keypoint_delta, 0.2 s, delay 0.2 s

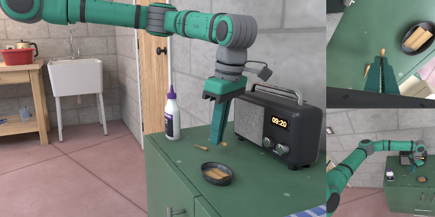R 130 270 675, -13 99 11, -67 0 -75, 5. Camera 1129, -1 26 97, 100 3 0

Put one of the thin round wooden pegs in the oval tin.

R507497445507499506506499522
